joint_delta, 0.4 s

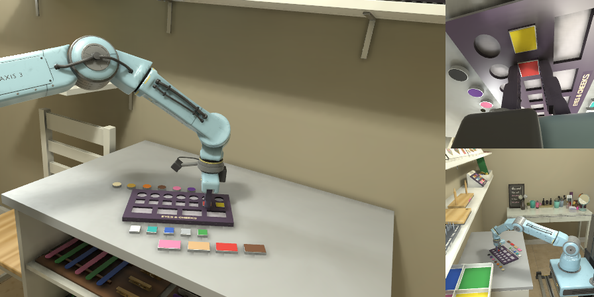R joints 24 70 -26 59 11 67 -9, 611 -384 27, 0 0 -100, -86 -51 0, 23. Torso joints 531. Camera -145 -758 478, 86 39 -34, 45 -89 10

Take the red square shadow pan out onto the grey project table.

R524469502530492501469477
